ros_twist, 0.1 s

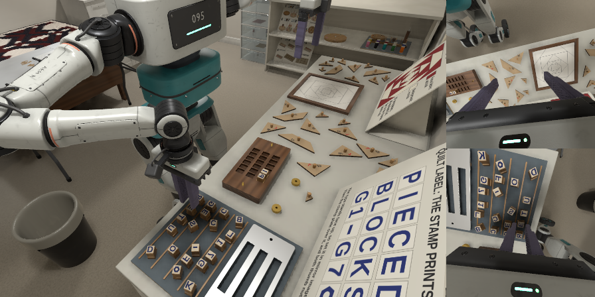R 355 -304 849, 0 0 -100, -99 -13 0, 24. L 339 340 1037, 0 0 -100, 0 100 0, 128. Base. Camera 691 -540 1387, -49 56 -67, 77 63 -4

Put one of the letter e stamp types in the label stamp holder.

right_twist: {linear: {x: -0.012, y: -0.004, z: -0.065}, angular: {x: 0.00, y: 0.00, z: 0.00}}
right_gripper: {position: 0.024}
left_twist: {linear: {x: 0.000, y: 0.000, z: 0.000}, angular: {x: 0.00, y: 0.00, z: 0.00}}
left_gripper: {position: 0.128}
cmd_vel: {linear: {x: 0.000, y: 0.000}, angular: {z: 0.00}}
